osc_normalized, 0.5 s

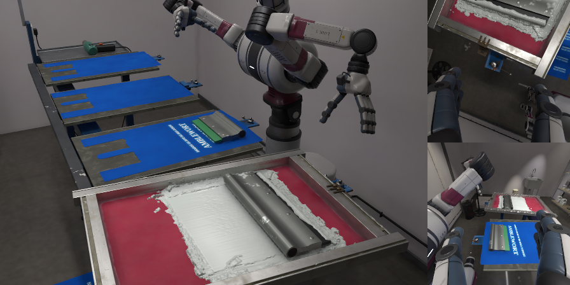R 448 -39 330, 2 97 -26, 99 1 12, 126, tips 0 -75 145, 23 74 147, 0 74 147, -23 74 147. L 273 625 167, 32 20 -93, 25 -96 -12, 126, tips 0 76 145, 23 -74 147, 0 -74 147, -23 -74 147. Camera 1132 1494 695, -40 -80 -45, -89 45 -1

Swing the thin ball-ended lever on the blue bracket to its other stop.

[0.000, 0.000, 0.000, 0.000, 0.000, 0.000, -1.00, 0.000, 0.000, 0.000, 0.000, 0.000, 0.000, 0.000, 0.000, 0.000, 0.000, 0.000, 0.000, -0.024, 0.255, -0.492, 0.121, 0.243, 0.147, -1.00, 0.000, 0.000, 0.000, 0.000, 0.000, 0.000, 0.000, 0.000, 0.000, 0.000, 0.000, 0.000]
